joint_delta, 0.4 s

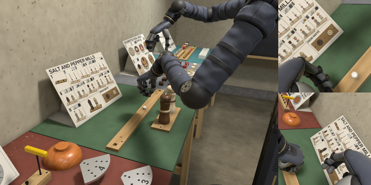R joints 71 39 -73 116 62 -67 37, 491 -40 341, -6 7 -100, 76 65 0, 68, tips 15 5 124, 24 88 126, 6 88 126, -10 40 66, -21 39 59. L joints 28 28 -56 106 12 -71 47, 498 73 140, 1 0 -100, -97 23 -1, 11, tips 15 -34 124, 24 -60 125, 6 -59 125, -10 -43 56, -22 -42 51. Torso joints 884. Base. Camera 119 1014 579, 38 -84 -39, -91 -41 2

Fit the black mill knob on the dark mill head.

R500500500500500500500499t500501500i500500500m500500500l500500500 L446514512698419281628489t502489497i499506498m500504498r500499500l500500500 B500500500
